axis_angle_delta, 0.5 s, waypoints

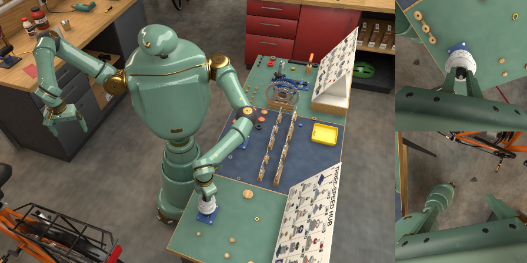R 306 -419 1270, 0 0 -100, 0 -100 0, 110. L 543 93 1000, 0 1 -100, 93 37 0, 24. Base. Camera 1226 52 2143, -68 3 -73, 13 99 -8

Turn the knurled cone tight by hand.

right position: 0.0 -0.1 0.0; rotation: 0.90 0.40 -0.15 0.1
left position: 0.0 -0.4 -0.1; rotation: -0.01 0.00 -1.00 63.2; gripper: 0.0
